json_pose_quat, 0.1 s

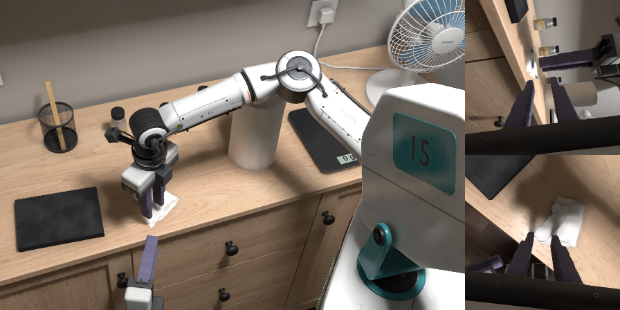R 550 -150 885, -1 -2 -100, -18 -98 2, 31. L 502 -55 884, 32 -94 -9, 3 -8 100, 30. Camera 176 516 1962, 19 -62 -76, -92 -39 9
{"right": {"position": [0.550, -0.150, 0.885], "rotation": [0.011, 0.996, -0.090, -0.002], "gripper": 0.031}, "left": {"position": [0.502, -0.055, 0.884], "rotation": [0.667, 0.727, 0.119, 0.109], "gripper": 0.030}}

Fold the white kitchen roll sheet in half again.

{"right": {"position": [0.550, -0.150, 0.882], "rotation": [0.014, 0.996, -0.086, -0.005], "gripper": 0.020}}
